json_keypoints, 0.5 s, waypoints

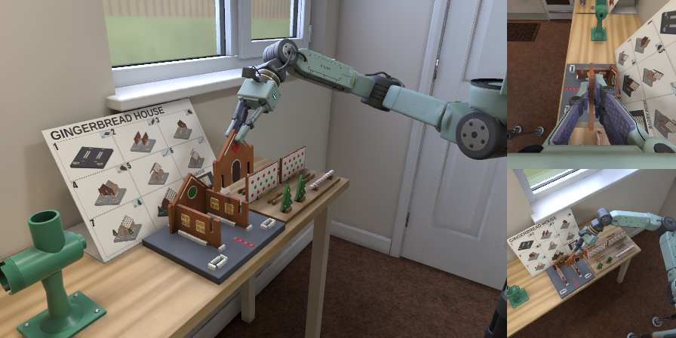R 687 319 230, -5 74 -67, 100 7 0, 7. Base. Camera 154 910 475, 59 -72 -38, -77 -63 0
{"arm": {"points": [693.6, 230.4, 310.3, 673.7, 318.4, 229.9, 700.9, 320.2, 229.9]}, "base": [0.0, 0.0, 0.000]}

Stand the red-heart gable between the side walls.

{"arm": {"points": [651.6, 298.9, 295.2, 634.6, 387.1, 214.7, 659.5, 388.5, 214.9]}, "base": [0.0, 0.3, 0.000]}
